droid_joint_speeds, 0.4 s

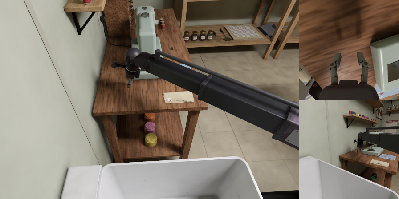R joints 41 243 222 -2 -75 -27, 801 -655 809, 18 -19 -97, -24 -96 14, 40. Torso joints 497. Camera 725 120 1466, -2 -70 -71, -100 5 -2

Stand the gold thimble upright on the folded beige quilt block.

[-0.04, 0.105, 0.106, 0.20, 0.03, 0.20, 0.43, 0.000]
